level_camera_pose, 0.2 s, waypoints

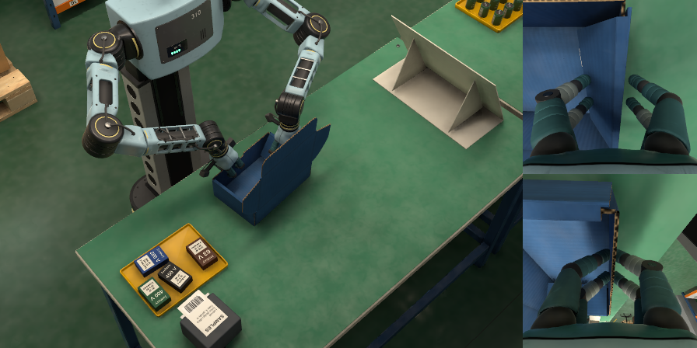R -111 1646 1274, 23 95 21, -75 4 66, 0, tips 19 -4 130, 19 8 130, -19 7 130, -19 -5 130. L 60 1654 1335, -3 100 -3, 68 4 73, 49, tips 19 32 131, 19 -33 131, -19 -33 131, -19 33 131. Base. Camera 2500, -1 80 61, 100 1 0
R472912569523595521425504566000t500500500i500500500m500500500r500500500 L515913584497600497568504573049t500500500i500500500m500500500r500500500 B500500500

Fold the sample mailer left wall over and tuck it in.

R472913568523595521425504566000t500524485i500462468m500466475r500529481 L516915585497600497568505573049i500501500m500501500
